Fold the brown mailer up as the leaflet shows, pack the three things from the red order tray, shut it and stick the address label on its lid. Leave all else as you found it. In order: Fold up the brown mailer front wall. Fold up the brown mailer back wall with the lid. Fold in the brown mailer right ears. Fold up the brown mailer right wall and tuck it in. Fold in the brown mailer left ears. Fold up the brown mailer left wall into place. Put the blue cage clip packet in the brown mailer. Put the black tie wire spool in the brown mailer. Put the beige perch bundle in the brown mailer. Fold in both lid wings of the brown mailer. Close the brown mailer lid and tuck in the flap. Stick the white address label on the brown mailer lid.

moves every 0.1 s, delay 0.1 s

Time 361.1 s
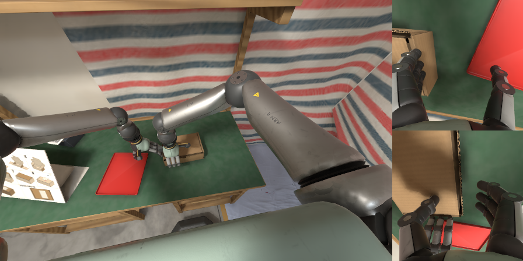C550 R470661338497600509522510403069t500456644i523543647m500542646r477542646e534548328 L434663342511599503403511479126t500573645i523428646m500428647r477428647e387555289 E490550

R503503494t500503501 Li500504502
R503503495t500502501
R502503496
R501503497
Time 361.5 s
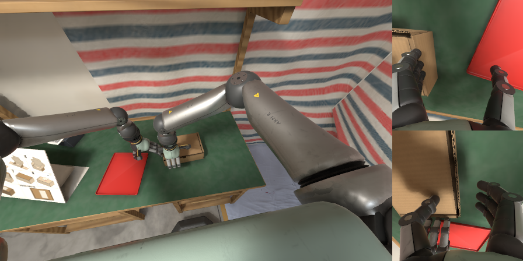C550 R471662336497600509522509403068t500456645i523543647m500542646r477542646e534549329 L434663342511599503403511479126t500573645i523428647m500428646r477428647e387555289 E490550

R501503497t500502500
hold
Rt500502500
hold
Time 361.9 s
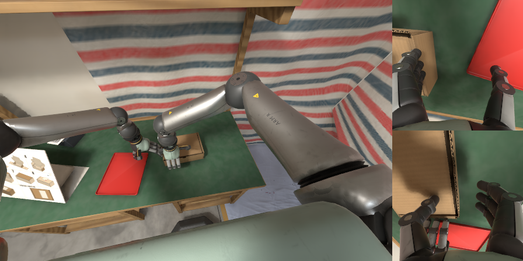C550 R471662336497599510522510403069t500455645i523543647m500542646r477542646e534549329 L434663342511599502403511479126t500573645i523428647m500428647r477428647e387555289 E490550

Lm500503502
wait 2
R501500498 Lm500503501
R501497498
R501494499
R501490500t500501500
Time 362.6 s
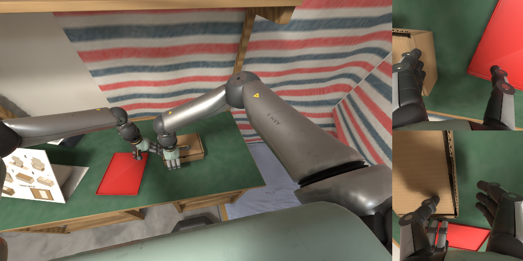C550 R471661335498600509522509403068t500457645i523543647m500542646r477542646e534548329 L434663342511599503403512479126t500573645i523428647m500428647r477428647e387555289 E490550

R501486500t500499500
R501482499t500498500
R501479498
R502479498
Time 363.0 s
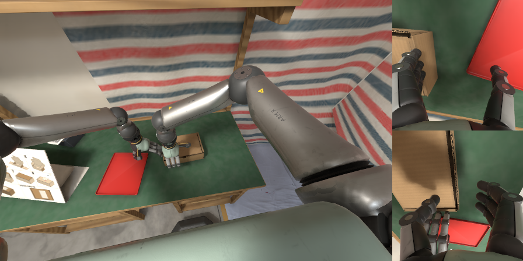C550 R471654335498600509522509403068t500456645i523543647m500542646r477542646e536544329 L434663342511599503403512479126t500573645i523428647m500428647r477428647e387555289 E490550

R501486498
Lm500503500
hold
Lr500501500
R502497500 Li500504500m500504500r500502500
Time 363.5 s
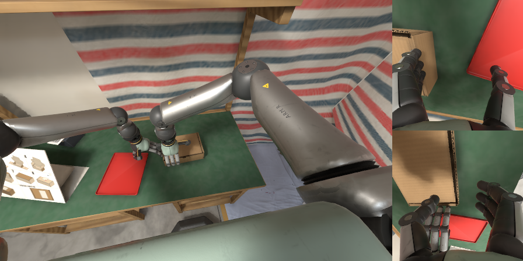C550 R471651335498600509522509403069t500456645i523543647m500542646r477542646e537542329 L434663342511599502403512479126t500573645i523428647m500428646r477428647e387555289 E490550

R506484501 L500501498t500496499i500506500m500506500r500505500
R510471503 L500497498t500492499i500509500m500509500r500509500
R512468504500499500500e513477500 L499491498500500503500t500490499i500510500m500510500r500512500
R514471505499498499500 L498485499501499502500t500490500i500510500m500510501r500512501
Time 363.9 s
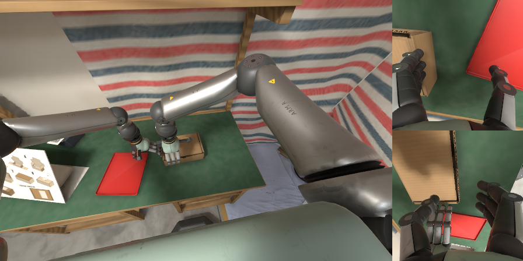C550 R474643336497600509522509403069t500456645i523543647m500542646r477542646e542535329 L434662341510600502403510479114t500568645i523435647m500436646r477434646e387553289 E490550

R515473505499497500500 L494480499502497501500t500492500i500510500m500510500r500511500
R515475506499497500500 L492477499502497501500t500493500i500511500m500511500r500511500
R517475509499496499500 L489475500503496501500t500494500i500511500m500511500r500511500
R519475511498496499500 L487475501504495501500t500493500i500511500m500511500r500511500
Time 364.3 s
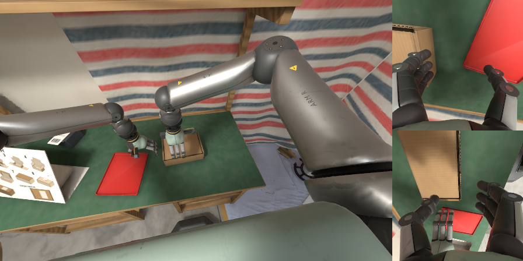C550 R479631339498600507527508404069t500456645i523543647m500542646r477542646e549527329 L430654342508600505403509476092t500558645i523448647m500448646r477448646e382549285 E490550

R521476512498496500500 L486476502505494500500t500492500i500511500m500512500r500512500
R522478512499496500500 L486479503506492501500t500491500i500512500m500512500r500512500
R524478515499496499500 L485481506507489501500t500491500i500512500m500512500r500512500
R525479517499497499500 L485483508509488501500t500490499i500512500m500512500r500512500
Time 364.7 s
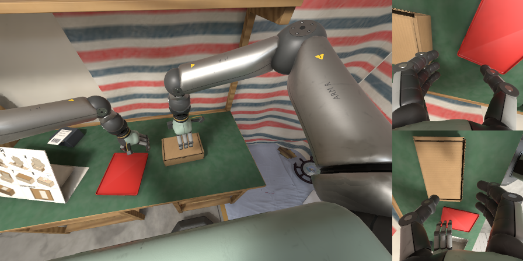C550 R488621344498600505533505406069t500456645i523543647m500542646r477543646e559521328 L424644343506599514406510466071t500550645i523461647m500462646r477462647e376546278 E490550

R526481519498497499500e517488494 L483484511510488501500t500490500i500505500m500505500r500505500
R527483520498496499500 L481485512509487501500t500490500i500505500m500505500r500505500e493495490
R529484522499496500500 L480485513509487501500t500490500i500503500
R532485524499496500500 L480485514510487502500t500489500
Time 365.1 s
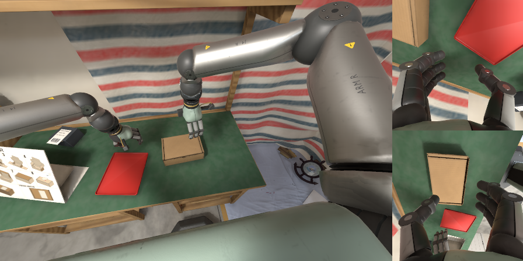C550 R499613353499600503538503408069t500456645i523543647m500542646r477543646e567515325 L415637349501596528414515451052t500540645i523470647m500470647r477470647e372543272 E490550

R534489524499496499500 L480486512510487502500t500497500i500502500m500502500r500502500
R534489525499497499500 L481486512510488501500t500493498i500505499m500505499r500505499
R536491527499497499500 L481487511510488501500t500498500i500501500m500500501r500501500
R533493526499496500500 L483488510510487502500t500497500i500501500m500501500r500501500
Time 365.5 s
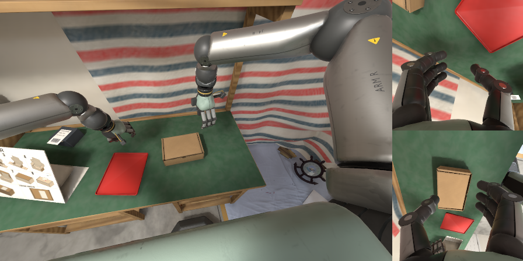C550 R513608365499600501543501410069t500456645i523543647m500542646r477543646e574514324 L406631355492591541425522438040t500532645i523474646m500474646r477474646e369543268 E490550

R521496516 L483489508510487502500i500498500m500498500r500498500
L484489505510487501500
L484489502510487501500t500499500
R500499498 L484489500510488501500
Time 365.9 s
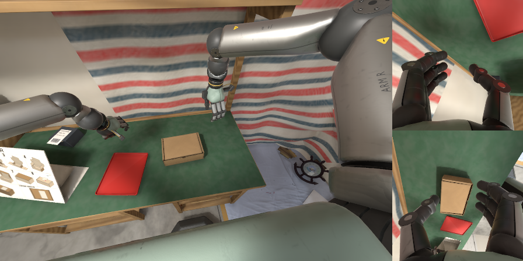C550 R520607371499600500546500411069t500456645i523543647m500542646r477543646e575514323 L398626358481584552438530428040t500530645i523472646m500473646r477472646e367544264 E490550

L485490500509488502500
L485491501509487502500e501499500
L485491501510487501500
L485490500510487501500
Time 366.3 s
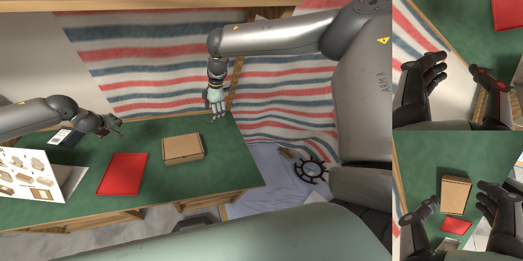C550 R520607371499600500545500411069t500456645i523543647m500542646r477543646e576514323 L391622359469575558451540422040t500530645i523472646m500472646r477472646e366544263 E490550

L485491499510487502500
L486491499510487502500
L487492498509488501500
L487492498509488501500
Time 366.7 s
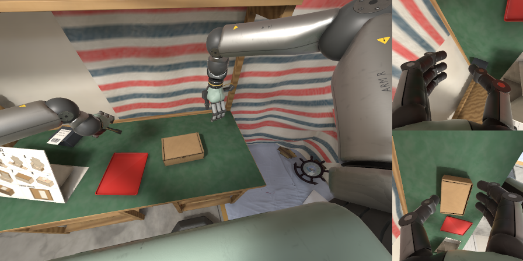C550 R520606371499600500545500411069t500456645i523543647m500542646r477543646e576514323 L384618359456566561466551421040t500530645i523472646m500472646r477472646e367545263 E490550

L487492498510487502500
L487492497510487502500
L486493495509487501500e506501512
L487495494509488501500
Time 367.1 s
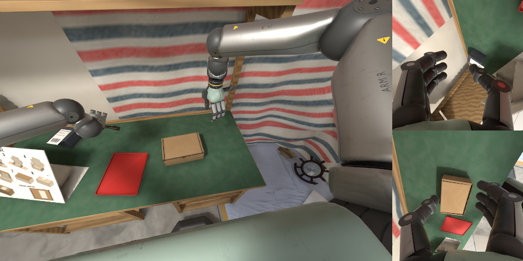C550 R520607371499600500545500411069t500456645i523543647m500542646r477543646e575514323 L377615358444556560480561424040t500530645i523472646m500472646r477472646e368546266 E490550

L493496496505493501500
L498498498502497501500
hold
hold
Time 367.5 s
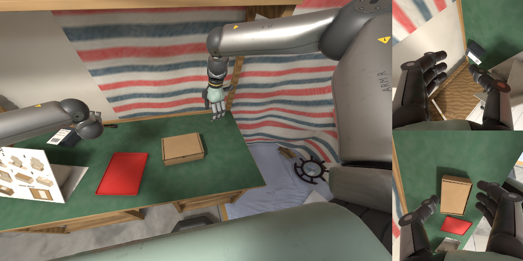C550 R520606371499600500545500411069t500456645i523543647m500542646r477543646e575514323 L374614357438552559486566426040t500530645i523472646m500472646r477472646e369546268 E490550

B500501499
B499508494
B498521483
B498535471
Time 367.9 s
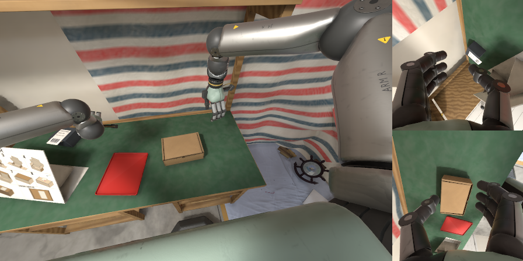C550 R520606370499600500545500411069t500456645i523543647m500542646r477543646e574514321 L373614357437551559485566426040t500530645i523472646m500472646r477472646e367546268 E490550

B498546462
B497555456
B497557453
B497555454
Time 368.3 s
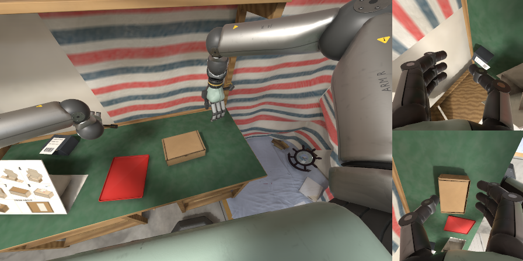C550 R520606371499600500546500411069t500456645i523543647m500542646r477543646e574514321 L373614357437552558486566426040t500530645i523472646m500472646r477472646e367546270 E490550

B498547460
R504500500500500500500 B498538468
B498525479
B499510491
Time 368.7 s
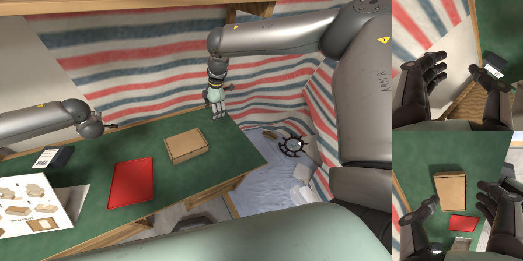C550 R521606371500600500545500411069t500456645i523543647m500542646r477543646e576514323 L374614358438552559486566426040t500530645i523472646m500472646r477472646e370546269 E490550

hold
hold
hold
hold
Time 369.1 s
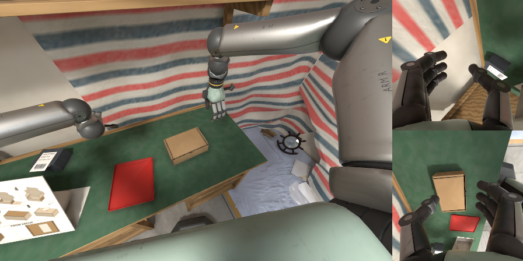C550 R521606371499600500545500411069t500456645i523543647m500542646r477543646e575514323 L374614357437551559485566426040t500530645i523472646m500472646r477472646e369546268 E490550

hold
hold
hold
hold
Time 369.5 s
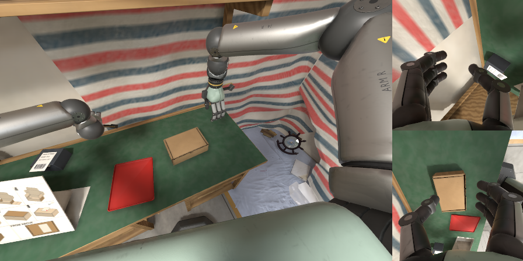C550 R520606371500600500545500411069t500456645i523543647m500542646r477543646e576514323 L374614357438552559486566426040t500530645i523472646m500472646r477472646e369546268 E490550

R502500499 L502499499
R501503499e497505501 L501502499e501504502
R500509499e497511501 L501509499e501511502
R500516499e497518501 L501516499e501518502
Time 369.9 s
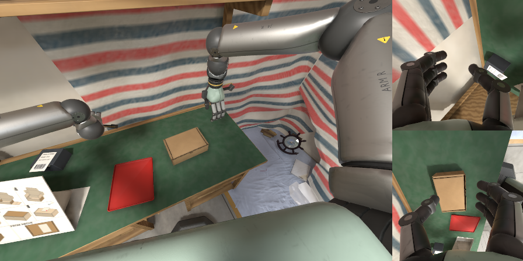C550 R520606371500600500545500411069t500456645i523543647m500542646r477543646e575514323 L374614357437552559486566426040t500530645i523472646m500472646r477472646e369547268 E490550

R501522499e498523502 L501521499e501522501
R502526499e498525502 L501524499e501523501
R501525499e498525502 L501524499e501523501
R501521499e498523501 L501521499e501522501
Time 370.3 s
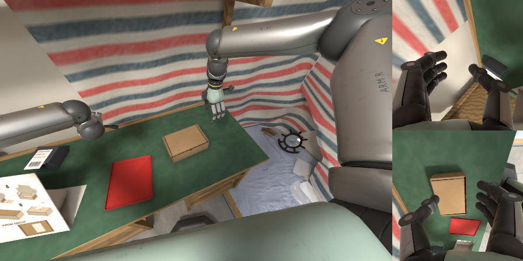C550 R520608371500600500545500411069t500456645i523543647m500542646r477543646e575516323 L374616357437552559486566426040t500530645i523472646m500472646r477472646e369548268 E490550

R501519499e498522501 L501519499e501521501
R501519498e498522501 L501519498e501521501
R501519499e497522501 L501518499e501521501
R501519499e497522501 L501519499e501521501
